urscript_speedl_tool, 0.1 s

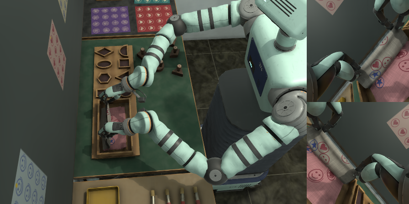R -158 1009 627, -34 94 -3, -92 -34 -20, 1, tips 11 38 102, 14 48 105, 3 54 104. L -146 1009 475, -33 94 -3, 94 33 -4, 0, tips 7 -39 101, 15 -44 105, 3 -51 104. Base. Camera 1095, 3 85 53, 100 -3 0

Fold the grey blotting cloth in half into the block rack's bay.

speedl(in_tool([0.009, -0.038, 0.017, 0.00, 0.00, 0.00]), a=5) # right
rq_move(255) # right
set_thumb([0.000, 0.000, 0.000]) # right
set_index([0.000, 0.000, 0.000]) # right
set_middle([0.000, 0.000, 0.000]) # right
speedl(in_tool([0.003, 0.051, 0.010, 0.00, 0.00, 0.00]), a=5) # left
rq_move(255) # left
set_thumb([0.000, 0.000, 0.000]) # left
set_index([0.000, 0.000, 0.000]) # left
set_middle([0.000, 0.000, 0.000]) # left
set_base([0.000, 0.000, 0.00])
